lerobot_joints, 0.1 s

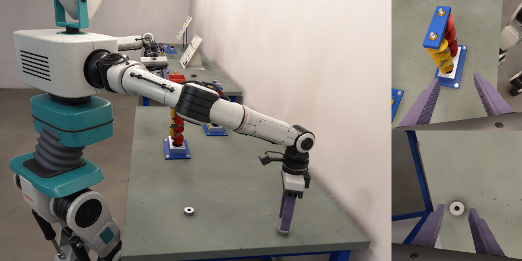R joints 105 97 -127 65 -82 69 -151, 258 -719 47, 0 0 -100, 88 48 0, 47. L joints 86 26 -81 69 -61 85 -73, 509 40 234, -25 -53 -81, -91 42 0, 67. Torso joints 364. Base. Camera -541 -990 629, 74 57 -37, 62 -78 5
{"right_j1.pos": 105.2, "right_j2.pos": 97.0, "right_j3.pos": -127.4, "right_j4.pos": 65.1, "right_j5.pos": -81.8, "right_j6.pos": 69.2, "right_j7.pos": -151.2, "right_grip.pos": 37, "left_j1.pos": 86.4, "left_j2.pos": 26.4, "left_j3.pos": -80.5, "left_j4.pos": 68.5, "left_j5.pos": -61.4, "left_j6.pos": 85.3, "left_j7.pos": -72.7, "left_grip.pos": 52, "t1.pos": 363.5, "forward.pos": 0.0, "left.pos": 0.0, "turn_left.pos": 0.0}

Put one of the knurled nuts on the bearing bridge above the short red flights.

{"right_j1.pos": 104.4, "right_j2.pos": 96.1, "right_j3.pos": -129.0, "right_j4.pos": 64.5, "right_j5.pos": -80.2, "right_j6.pos": 67.2, "right_j7.pos": -151.5, "right_grip.pos": 37, "left_j1.pos": 86.4, "left_j2.pos": 26.3, "left_j3.pos": -80.5, "left_j4.pos": 68.4, "left_j5.pos": -61.4, "left_j6.pos": 85.3, "left_j7.pos": -72.8, "left_grip.pos": 52, "t1.pos": 363.5, "forward.pos": -0.1, "left.pos": -0.1, "turn_left.pos": 0.0}
